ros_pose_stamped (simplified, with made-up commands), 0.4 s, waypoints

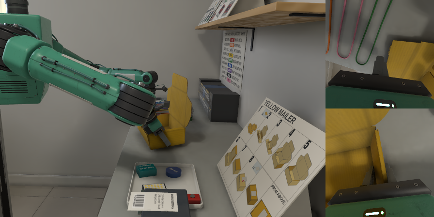R 599 -100 28, 57 0 -82, -1 -100 -1, 30. L 612 284 34, 0 1 -100, -3 -100 -1, 0. Base. Camera 278 -1143 457, 27 93 -25, 96 -27 3
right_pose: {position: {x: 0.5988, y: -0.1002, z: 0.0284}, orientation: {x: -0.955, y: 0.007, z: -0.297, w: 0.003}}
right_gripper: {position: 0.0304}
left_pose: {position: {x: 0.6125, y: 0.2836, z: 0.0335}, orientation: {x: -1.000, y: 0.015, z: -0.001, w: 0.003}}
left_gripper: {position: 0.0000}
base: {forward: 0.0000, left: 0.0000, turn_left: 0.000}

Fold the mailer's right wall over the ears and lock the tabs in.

right_pose: {position: {x: 0.5995, y: -0.1011, z: 0.0236}, orientation: {x: -0.953, y: 0.006, z: -0.303, w: -0.001}}
right_gripper: {position: 0.0200}
left_pose: {position: {x: 0.6124, y: 0.2829, z: 0.0326}, orientation: {x: -1.000, y: 0.014, z: -0.001, w: 0.002}}
left_gripper: {position: 0.0016}
base: {forward: 0.0002, left: 0.0000, turn_left: 0.000}
